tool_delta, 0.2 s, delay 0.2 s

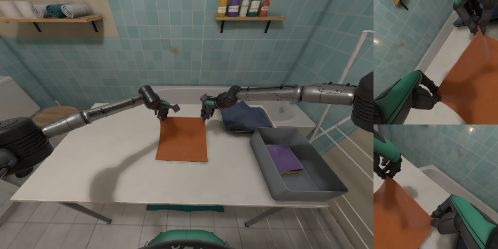R 89 448 503, -20 98 -5, -26 -1 96, 0, tips 14 42 124, 22 51 126, 4 48 126, -12 47 122, -27 49 110. L -122 451 502, -17 98 4, -30 -1 -95, 0, tips 16 -41 124, 22 -52 126, 8 -51 125, -12 -47 122, -28 -49 109. Base. Head 0 41. Camera 574, 0 70 71, 100 0 0

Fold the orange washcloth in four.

R501494504t508541474i497474486m502486492r500500500l500500500 L502505502t506457473i496528486m497513493r500500500l500500500 B500500500
